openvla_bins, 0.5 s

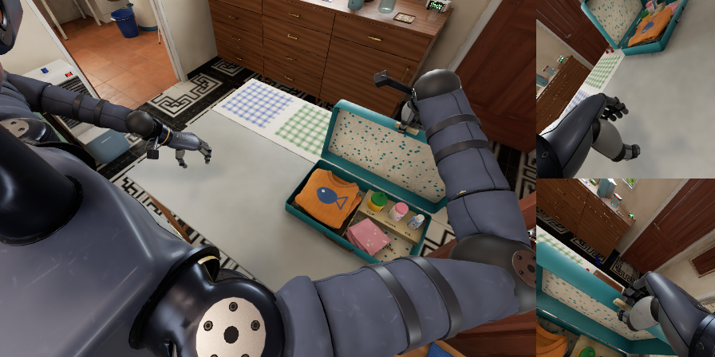R 368 -142 650, 6 51 86, 59 -71 38, 10, tips 15 35 123, 20 59 125, 4 61 124, -13 60 122, -28 59 109. L -255 -57 841, 1 57 82, -95 27 -18, 62, tips 15 -9 125, 21 -85 125, 4 -86 126, -12 -85 122, -27 -88 109. Base. Camera 765, -1 -58 -82

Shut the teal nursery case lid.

106 153 112 151 141 119 0 128 128 128 128 127 128 128 127 128 128 128 128 128 127 128 128 128 128 128 128 128 164 128 128 128 128 128 128 128 128 128 128 128 128 128 128 128 128 128 128
